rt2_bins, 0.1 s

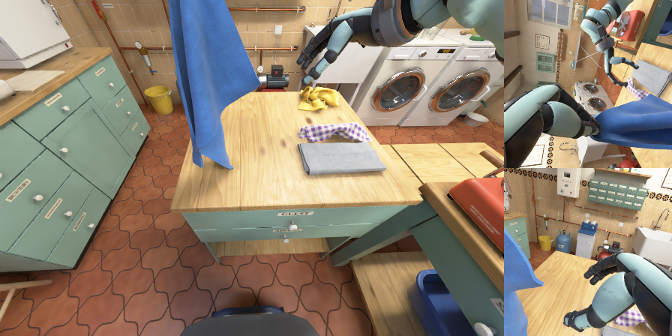R 545 -119 1125, 14 58 -80, 99 -14 7, 55, tips 12 5 104, 18 73 105, 3 73 105. L 555 68 1302, 54 -12 -83, -1 99 -15, 0, tips 11 -35 105, 15 -36 103, 5 -39 106. Base. Head -3 34. Camera 222 -5 1241, 64 -4 -77, -5 -100 1

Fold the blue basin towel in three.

0 128 128 128 128 128 128 80 128 128 128 128 128 128 128 128 128 128 128 128 128 128 128 255 128 128 128 128 128 128 128 128 128 128 128 128 128 128
